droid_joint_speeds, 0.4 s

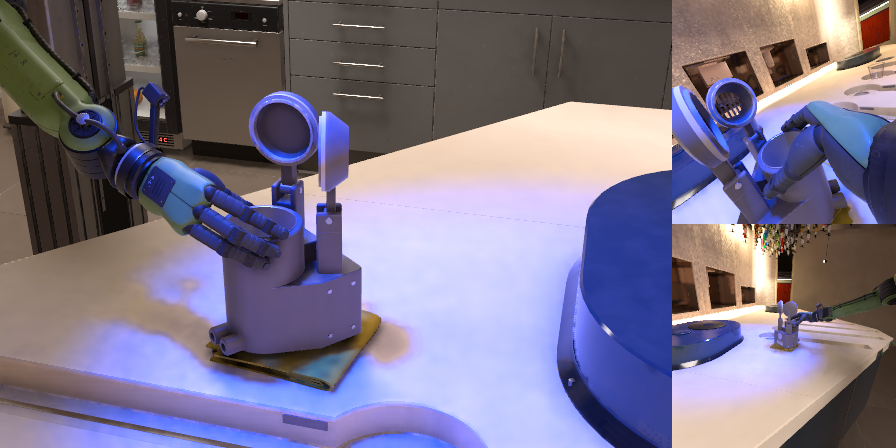R joints -9 55 62 12 119, 496 -595 1057, 78 35 -53, 50 -85 18, 88, tips 14 -4 125, 24 97 127, 4 100 127, -13 99 124. Torso joints 910. Camera 831 -1432 1506, -26 86 -45, 96 28 -1

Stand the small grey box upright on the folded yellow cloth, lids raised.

[0.01, -0.01, -0.01, 0.00, -0.01, 0.01, 0.000, -0.007, -0.003, -0.002, 0.010, -0.004, 0.001, 0.011, 0.000, -0.001, 0.003, 0.002, 0.000]
